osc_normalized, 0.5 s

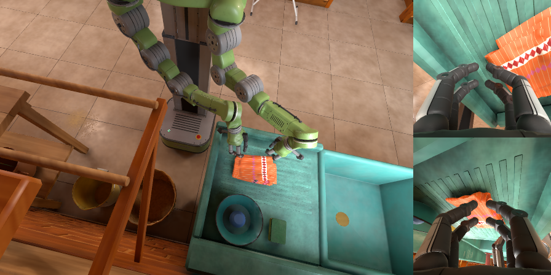R 438 388 69, 26 37 -89, -94 29 -16, 14, tips 19 -15 147, 18 15 147, -18 14 146, -18 -15 147. L 391 548 55, -13 -13 -98, 88 -47 -5, 12, tips 18 14 147, 18 -14 146, -18 -14 147, -18 14 146. Camera 790 251 938, -40 -4 -91, -21 98 6

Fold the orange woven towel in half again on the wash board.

[-0.017, 0.114, -0.065, 0.193, 0.130, -0.385, 0.62, 0.000, -0.036, 0.004, 0.000, 0.028, 0.004, 0.000, 0.041, 0.006, 0.000, -0.034, 0.004, 0.000, -0.003, -0.155, 0.000, 0.000, 0.000, 0.81, 0.000, 0.000, 0.000, 0.000, 0.000, 0.000, 0.000, 0.000, 0.000, 0.000, 0.000, 0.000]
